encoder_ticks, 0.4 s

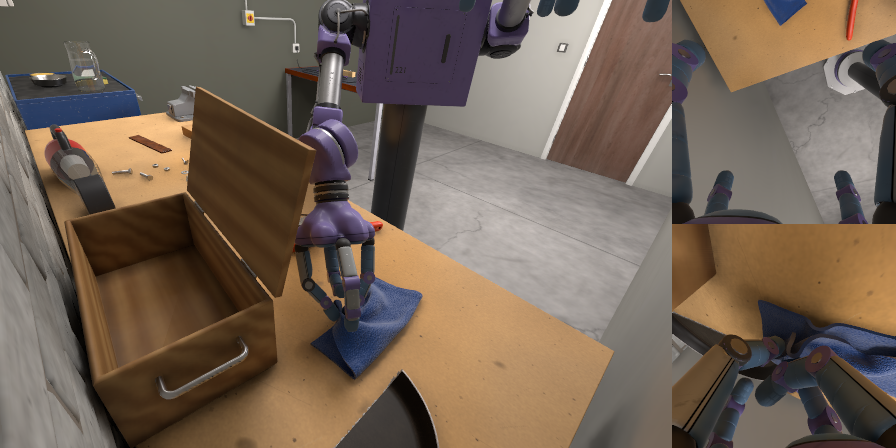R joints 35 5 78 39 -95 -71, 806 -273 55, 55 10 -83, -16 99 1, 3, tips 0 -12 179, -23 0 138, 0 10 178, -68 0 179. L joints 116 -20 2 79 -158 156, 685 -7 500, 0 0 -100, -44 -90 0, 195, tips 0 110 179, 110 0 179, 0 -110 179, -110 0 179. Camera 1196 -324 478, -84 7 -54, 5 100 5
2444,2103,2938,2494,967,1240,3,0,-12,179,-23,0,138,0,10,178,-68,0,179,3366,1819,2074,2943,247,3819,195,0,110,179,110,0,179,0,-110,179,-110,0,179

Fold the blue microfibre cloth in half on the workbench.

2434,2103,2942,2474,985,1248,1,0,-4,175,-23,0,137,0,5,176,-67,0,179,3366,1819,2074,2944,246,3819,195,0,110,179,110,0,179,0,-110,179,-110,0,179
